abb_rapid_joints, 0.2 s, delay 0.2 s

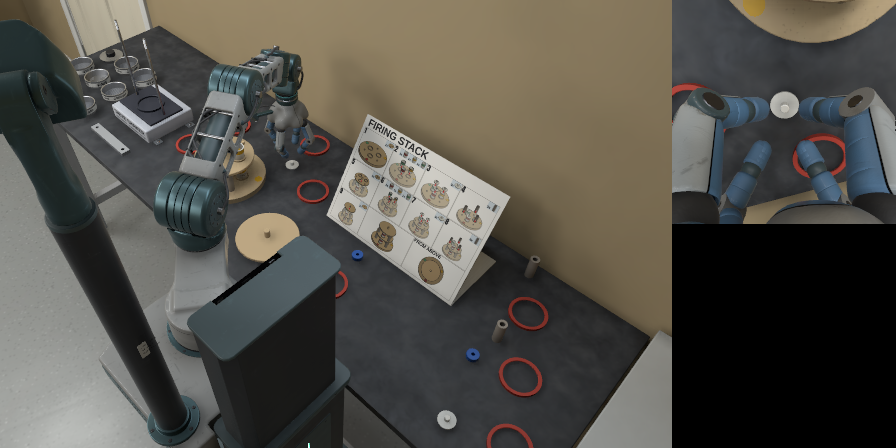R joints 36 27 59 59 0 61 5, 426 -555 841, 0 0 -100, 38 -93 0, 45, tips 0 -32 157, 32 0 157, 0 32 157, -32 0 157. Torso joints 594. Base. Camera -548 265 1907, 47 -48 -74, -72 -70 0
MoveAbsJ [36.3,26.8,59.2,59.5,-0.1,61.4,4.7], vmax, fine, tool0;
g_MoveTo 45.2;
Set_thumb [0.0,-32.3,157.4];
Set_index [32.4,0.0,157.2];
Set_middle [0.0,31.9,157.4];
Set_ring [-32.0,0.0,157.1];
Set_torso [593.8];
Set_base [0.0,0.0,0.0];

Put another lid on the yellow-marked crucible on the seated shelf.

MoveAbsJ [36.2,26.9,60.0,59.8,0.1,59.9,4.5], vmax, fine, tool0;
g_MoveTo 45.4;
Set_thumb [0.0,-32.0,157.5];
Set_index [33.2,0.0,157.1];
Set_ring [-32.0,0.0,157.0];
Set_base [-0.1,0.0,0.0];
